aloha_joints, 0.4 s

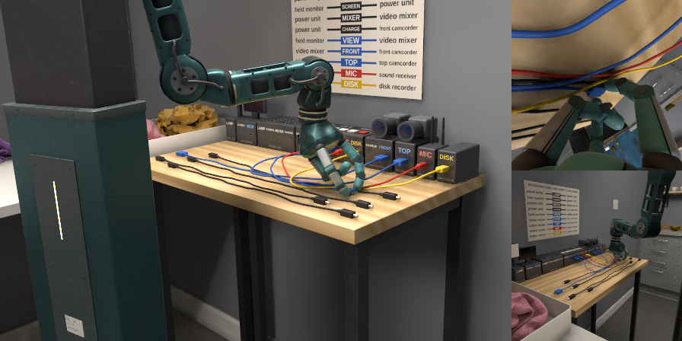R joints 45 3 93 4 -99 56, 290 -297 11, -11 -57 -82, -15 -80 58, 34, tips 0 29 107, 20 12 152, -20 12 153. Torso joints 773. Base. Camera -724 -786 355, 79 55 -26, 56 -83 -5
[0.781, 0.048, 1.627, 0.068, -1.721, 0.983, 0.23, 0.000, 0.029, 0.107, 0.020, 0.012, 0.152, -0.020, 0.012, 0.153, 0.773, 0.000, 0.000, 0.000]

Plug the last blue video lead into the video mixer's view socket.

[0.728, 0.017, 1.661, 0.071, -1.720, 1.036, 0.23, 0.000, 0.030, 0.106, 0.020, 0.012, 0.152, -0.021, 0.011, 0.152, 0.773, 0.000, 0.000, 0.000]
